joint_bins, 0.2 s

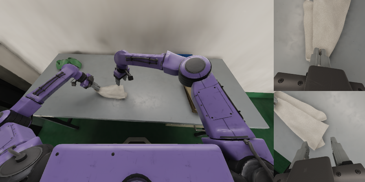R joints 102 -4 67 64 -44 -76 33, 538 114 933, 4 18 -98, 77 -63 -8, 55. L joints 53 64 119 88 -52 -89 -45, 525 303 867, 2 -47 -88, -100 -4 0, 5. Torso joints 750. Base. Head 0 57. Camera 120 0 1452, 54 0 -84, 0 -100 0

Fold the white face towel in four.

124 120 130 113 132 125 116 157 128 128 128 129 128 128 129 18 128 128 128 128 128 128
